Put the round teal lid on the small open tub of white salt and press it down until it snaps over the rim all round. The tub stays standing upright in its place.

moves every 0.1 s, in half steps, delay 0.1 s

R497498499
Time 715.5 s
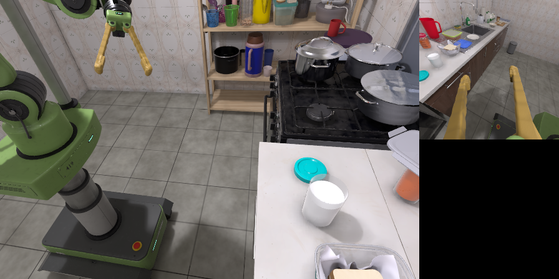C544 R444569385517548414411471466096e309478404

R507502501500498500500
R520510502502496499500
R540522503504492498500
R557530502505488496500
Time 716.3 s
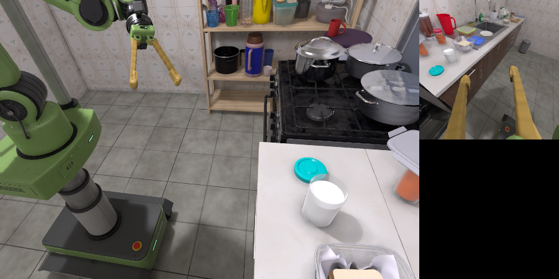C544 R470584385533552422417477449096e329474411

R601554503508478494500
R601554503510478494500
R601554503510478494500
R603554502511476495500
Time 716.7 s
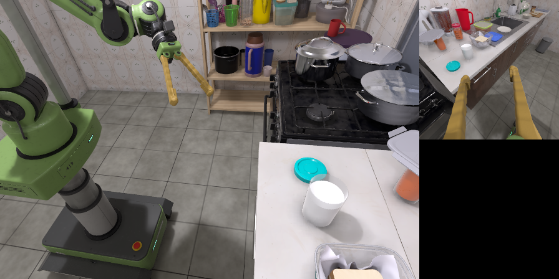C544 R489594385545555429423483438096e349474415

R601554503511476495500
R600552501510476494500
R602556501510474494500
R600556495512470493500
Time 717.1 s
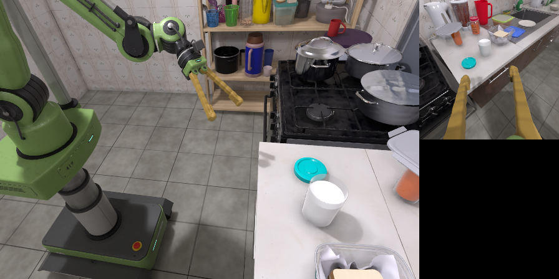C544 R514608385559558444436491423096e368478416

R598556490512474493500
R595558484508482494500
R594560480506488498500
R589560474504490498500
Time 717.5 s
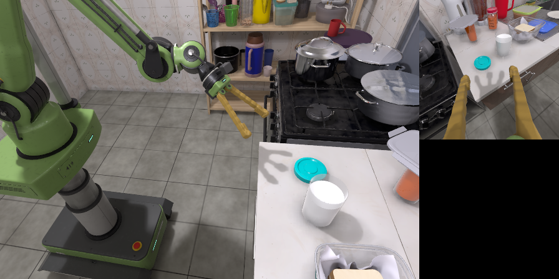C544 R534621381567558454446497416096e389485414

R579556471504490498500
R568550471506490498500
R553538476504492498500
R538528482503494497500
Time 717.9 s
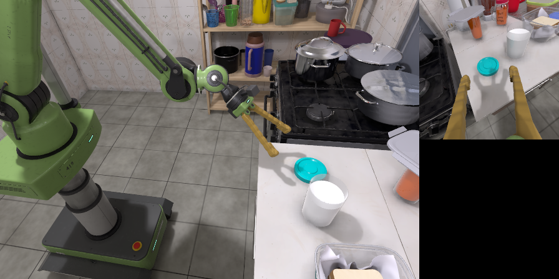C544 R547630376570558459451499413096e405493409

R522516491
hold
hold
hold
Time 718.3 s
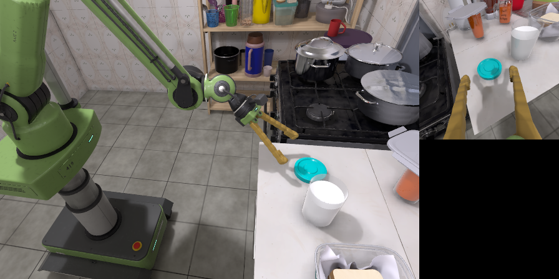C544 R550633374572558461452500412096e408496408

hold
R498498501
hold
R498496501
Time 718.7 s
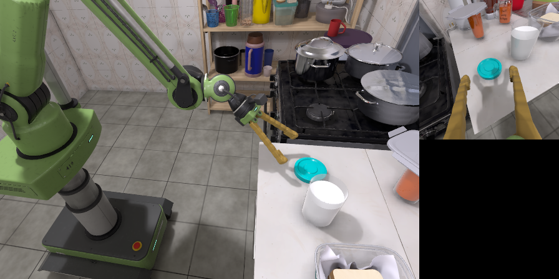C544 R550633374572558461452500412096e408496408

R496494502
hold
hold
R500500500
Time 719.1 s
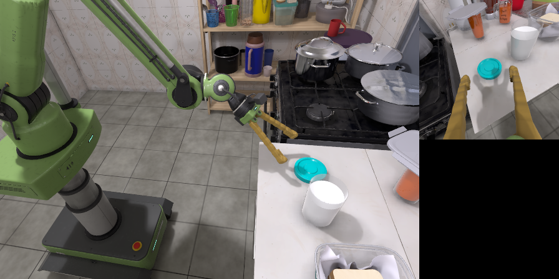C544 R550632374572558461452500412096e408495408

R508508494
R517518489
R528528484501498502500
R534532483
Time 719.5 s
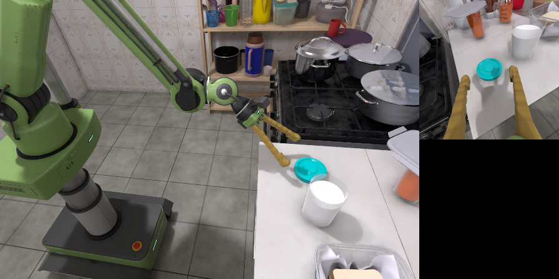C544 R553636372572558461452500412096e412499407

R535532481
R534530482498500501500
R531526481
R530524483
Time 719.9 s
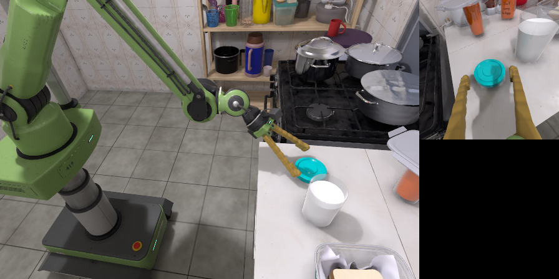C544 R562644368571558461452499412096e420505405

R524518485
R518512490
R509504496
R502500499
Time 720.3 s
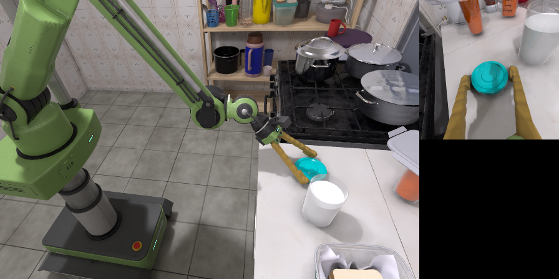C544 R565647366571558461452499412096e424509403

hold
R498498501500500500480
hold
R498496501
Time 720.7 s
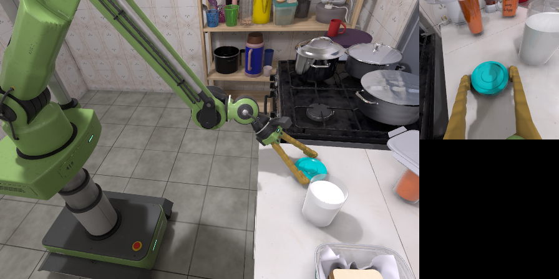C544 R565647366571559461452499412092e424509404

hold
hold
hold
hold
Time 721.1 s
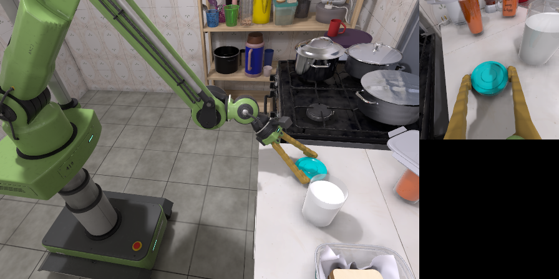C544 R565647366571559461452499412089e424509404

hold
hold
hold
R498484501
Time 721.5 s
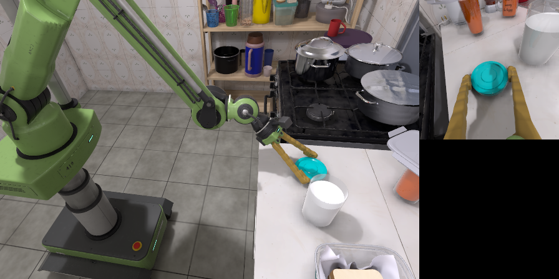C544 R565647366571559461452499412089e424509404

R498468501
R498448501
R498432501
R497416499
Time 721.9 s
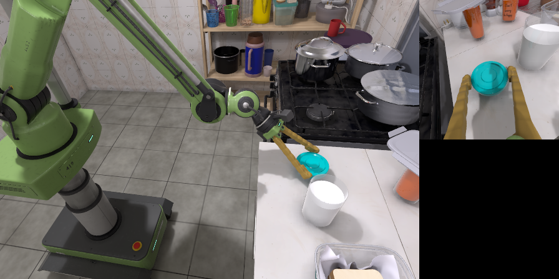C544 R565637366571559461452499412089e418503404

R497404497
R497402488
R494406474
R491424452
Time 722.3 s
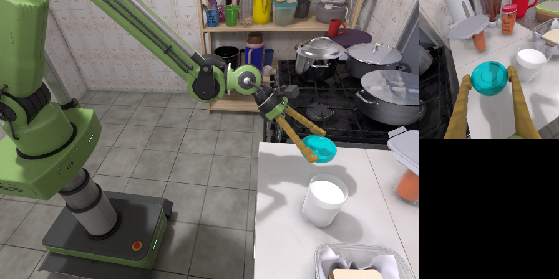C544 R565618364571559461452499412089e406494405

R487444434
R488470420
R486486415
R485496413
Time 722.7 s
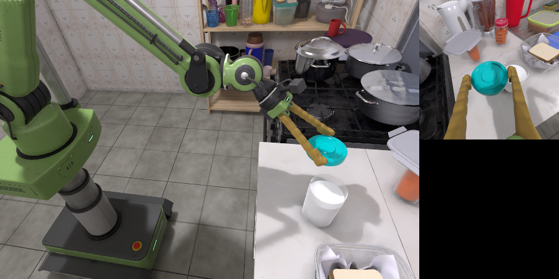C544 R562611348571559461453500412089e401492399

R485500417
R487510434
R491522452
R495524472
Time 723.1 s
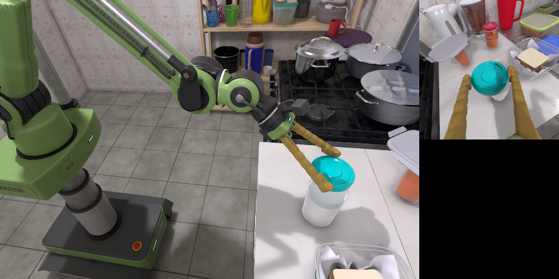C544 R560613334571558461452500412089e402494394

R495522489
R497512499
hold
hold
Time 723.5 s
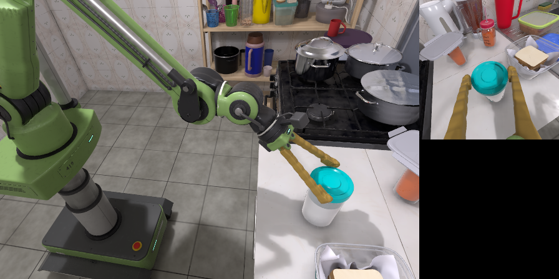C544 R560617332571558461452499412089e404495392

hold
R497498499
R497502497
R497506497
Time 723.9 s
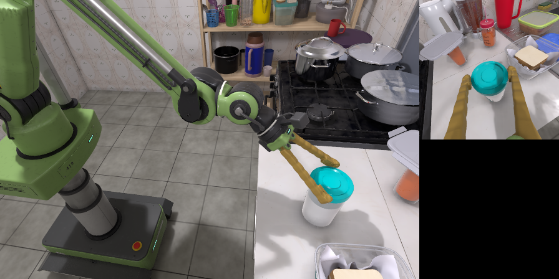C544 R560617332571558461452499412089e404495392

R497506499
R498506501
R498506501
R500508500
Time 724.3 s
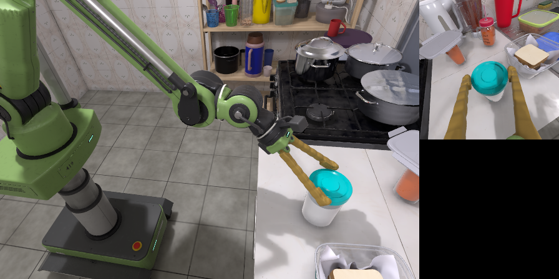C544 R560619332571558461452499412089e405496392

R497508499
R497508499
R498506501
R498504501
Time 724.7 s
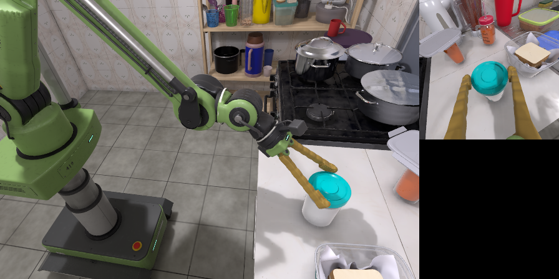C544 R560621332571558461452499412089e406497391

R498506501
R500508500
R500510500
R498500501500500500500
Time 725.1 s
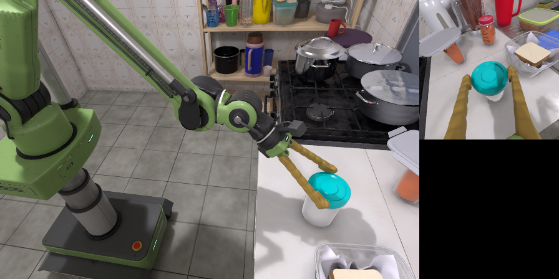C544 R560621332572558461452499412089e407497391

hold
hold
hold
hold
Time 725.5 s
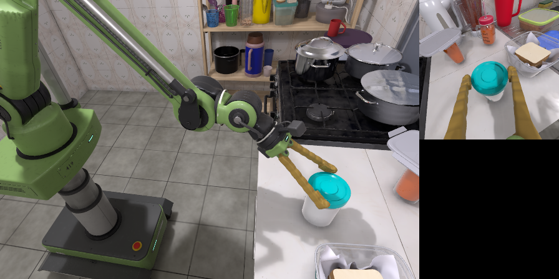C544 R560621332572558461452499412089e407497391

hold
R498498501503500501500
hold
hold
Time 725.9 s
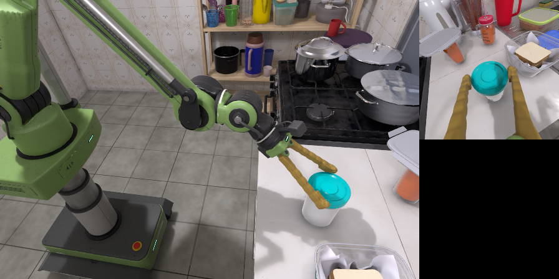C544 R560621332571559461452499412089e407497391

R498496501500500500510
hold
hold
hold
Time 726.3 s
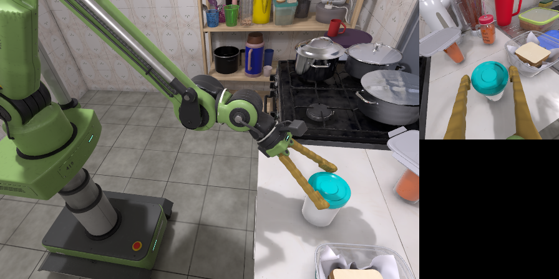C544 R560621332571559461452499412096e406497391

hold
R491490504
R482482508499500498500
R469468515
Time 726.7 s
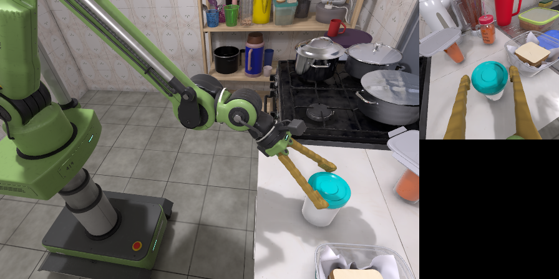C544 R557619333571558461452499412096e405496392

R461460521499500498500
R451450527499500498500
R445444529498500496500
R445444529
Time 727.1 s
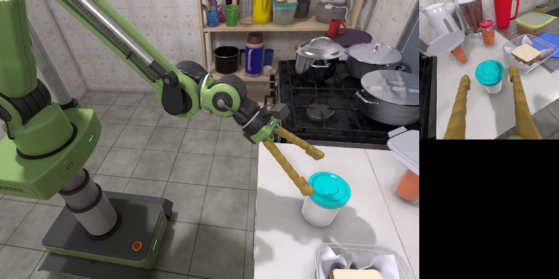C544 R549610338572557461452500412096e393488396

R453450526499500498500
R463460520499500498500
R471470514
R483482507499500498500
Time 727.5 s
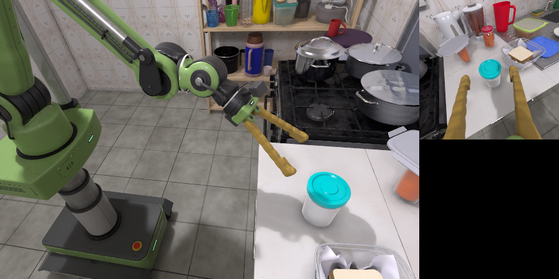C544 R541602342573556460452500412096e383483400

R493492503
hold
hold
hold
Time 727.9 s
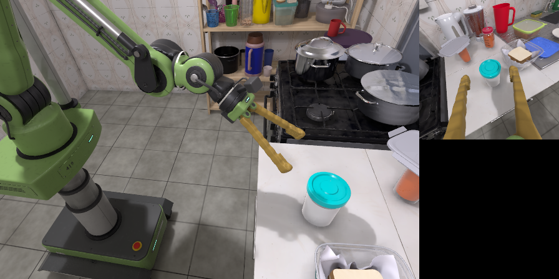C544 R540601342573556460452500412096e382483401

hold
hold
hold
hold
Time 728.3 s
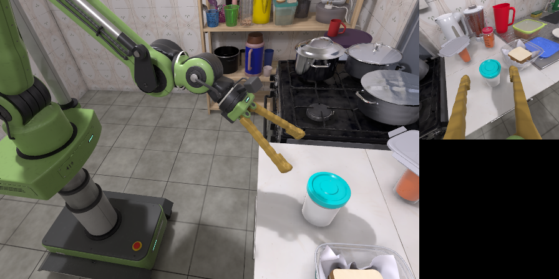C544 R540602342573556460452500412096e382483401

hold
hold
hold
hold
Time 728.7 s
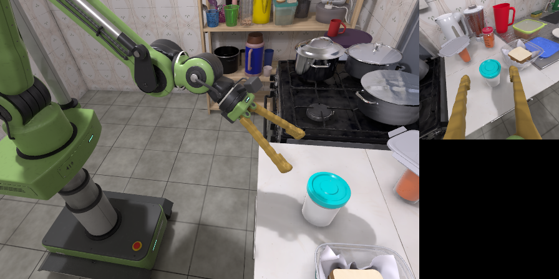C544 R540602342573556460452500412096e382483401

hold
hold
hold
hold
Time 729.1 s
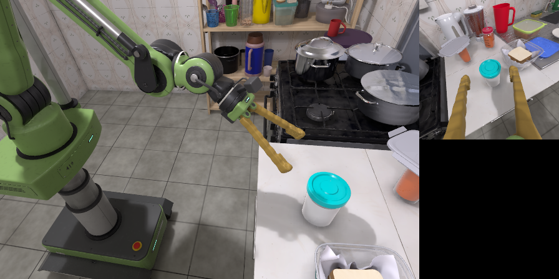C544 R540602342573556460452500412096e382483401

done
